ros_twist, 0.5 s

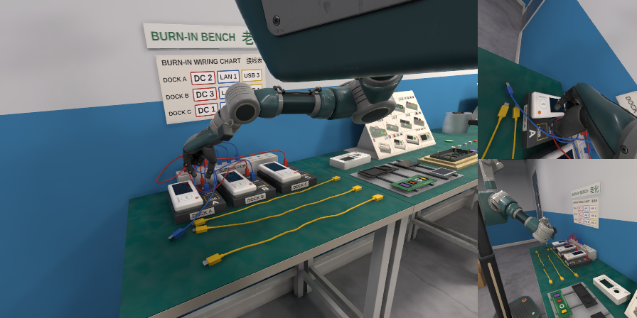R 477 -88 132, 24 -11 -96, 77 62 12, 12, tips 15 28 125, 15 66 126, 7 44 74, -10 40 66, -22 39 59. Base. Camera -6 211 345, 70 -64 -31, -69 -72 -7

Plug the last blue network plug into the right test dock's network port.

twist: {linear: {x: -0.039, y: 0.074, z: -0.044}, angular: {x: 0.78, y: 0.35, z: -0.80}}
gripper: {position: 0.012}
thumb: {thumb_x: 0.000, thumb_y: 0.000, thumb_z: 0.000}
index: {index_x: 0.000, index_y: 0.000, index_z: 0.000}
middle: {middle_x: 0.000, middle_y: 0.000, middle_z: 0.000}
ring: {ring_x: 0.000, ring_y: 0.000, ring_z: 0.000}
little: {little_x: 0.000, little_y: 0.000, little_z: 0.000}
cmd_vel: {linear: {x: 0.000, y: 0.000}, angular: {z: 0.000}}
